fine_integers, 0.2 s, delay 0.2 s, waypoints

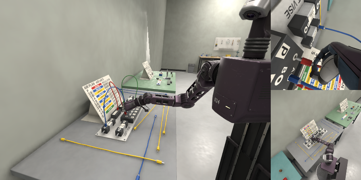R 505 -442 89, 53 -64 -56, 77 64 -1, 0, tips 14 31 92, 16 44 92, 6 38 52, -8 36 46, -19 36 43. Base. Camera 499 452 541, -8 -95 -31, -100 8 2
50547,-44238,8910,9288,20017,-5023,0,1381,3051,9171,1627,4441,9201,563,3801,5236,-844,3609,4641,-1881,3567,4267,0,0,0

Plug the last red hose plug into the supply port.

50563,-44038,8310,9365,20129,-5017,1,1575,4408,8325,1799,3252,8456,563,3802,5209,-852,3603,4618,-1852,3565,4285,-7,9,-5
